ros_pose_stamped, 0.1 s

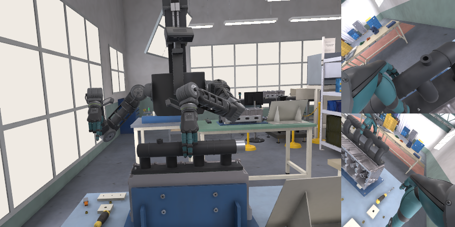R 430 -401 352, 0 0 -100, 98 17 0, 70, tips 15 -12 123, 15 102 125, 6 44 74, -10 40 66. L 673 7 337, -12 0 -99, -99 1 12, 81, tips 15 1 124, 23 -95 125, 6 -95 126, -10 -40 66. Base. Camera 1544 -35 583, -99 -1 -12, -1 100 -5
right_pose: {position: {x: 0.4298, y: -0.4008, z: 0.3523}, orientation: {x: 0.643, y: 0.766, z: 0.002, w: 0.001}}
right_gripper: {position: 0.0702}
right_thumb: {thumb_x: 0.0147, thumb_y: -0.0124, thumb_z: 0.1229}
right_index: {index_x: 0.0150, index_y: 0.1021, index_z: 0.1248}
right_middle: {middle_x: 0.0062, middle_y: 0.0435, middle_z: 0.0740}
right_ring: {ring_x: -0.0100, ring_y: 0.0399, ring_z: 0.0658}
left_pose: {position: {x: 0.6732, y: 0.0066, z: 0.3372}, orientation: {x: 0.701, y: -0.711, z: -0.042, w: 0.042}}
left_gripper: {position: 0.0805}
left_thumb: {thumb_x: 0.0150, thumb_y: 0.0009, thumb_z: 0.1243}
left_index: {index_x: 0.0234, index_y: -0.0947, index_z: 0.1251}
left_middle: {middle_x: 0.0062, middle_y: -0.0946, middle_z: 0.1256}
left_ring: {ring_x: -0.0098, ring_y: -0.0400, ring_z: 0.0661}
base: {forward: 0.0000, left: 0.0000, turn_left: 0.000}

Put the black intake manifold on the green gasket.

right_pose: {position: {x: 0.4303, y: -0.4016, z: 0.3493}, orientation: {x: 0.643, y: 0.766, z: 0.002, w: 0.001}}
right_gripper: {position: 0.0613}
right_thumb: {thumb_x: 0.0147, thumb_y: -0.0014, thumb_z: 0.1249}
right_index: {index_x: 0.0150, index_y: 0.0961, index_z: 0.1258}
right_middle: {middle_x: 0.0062, middle_y: 0.0435, middle_z: 0.0741}
right_ring: {ring_x: -0.0100, ring_y: 0.0399, ring_z: 0.0659}
left_pose: {position: {x: 0.6731, y: 0.0066, z: 0.3382}, orientation: {x: 0.701, y: -0.710, z: -0.041, w: 0.044}}
left_gripper: {position: 0.0803}
left_thumb: {thumb_x: 0.0150, thumb_y: 0.0011, thumb_z: 0.1243}
left_index: {index_x: 0.0234, index_y: -0.0952, index_z: 0.1254}
left_middle: {middle_x: 0.0062, middle_y: -0.0951, middle_z: 0.1255}
left_ring: {ring_x: -0.0108, ring_y: -0.0400, ring_z: 0.0661}
base: {forward: -0.0002, left: 0.0000, turn_left: 0.000}
